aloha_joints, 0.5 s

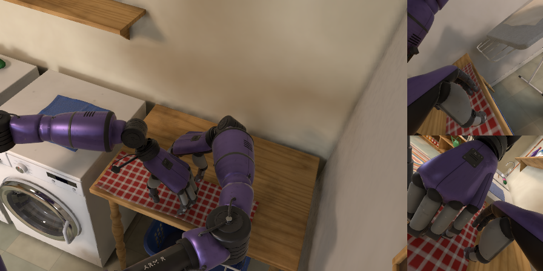R joints 97 44 -99 65 131 -72 -78, 857 -401 42, -1 0 -100, 0 100 0, 80, tips 26 28 218, 37 135 220, 7 135 220, -22 136 212, -48 139 191. L joints 88 -17 -85 53 94 -57 -25, 689 -401 43, -1 0 -100, 0 100 0, 80, tips 26 -29 218, 37 -135 220, 7 -135 219, -22 -136 213, -48 -140 192. Torso joints 381. Camera -43 -713 1222, 68 19 -70, 36 -93 9
[1.532, -0.304, -1.478, 0.916, 1.646, -0.996, -0.431, 0.48, 0.026, -0.029, 0.218, 0.037, -0.135, 0.220, 0.007, -0.135, 0.219, -0.022, -0.136, 0.213, -0.048, -0.140, 0.192, 1.689, 0.766, -1.735, 1.127, 2.280, -1.263, -1.356, 0.48, 0.026, 0.028, 0.218, 0.037, 0.135, 0.220, 0.007, 0.135, 0.220, -0.022, 0.136, 0.212, -0.048, 0.139, 0.191, 0.381]

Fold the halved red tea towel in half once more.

[1.521, -0.301, -1.482, 0.922, 1.635, -0.986, -0.431, 0.47, 0.026, -0.029, 0.218, 0.037, -0.135, 0.220, 0.007, -0.135, 0.219, -0.022, -0.136, 0.213, -0.048, -0.140, 0.191, 1.676, 0.768, -1.730, 1.130, 2.273, -1.251, -1.361, 0.48, 0.026, 0.028, 0.218, 0.037, 0.135, 0.220, 0.007, 0.135, 0.220, -0.022, 0.136, 0.212, -0.048, 0.139, 0.191, 0.382]
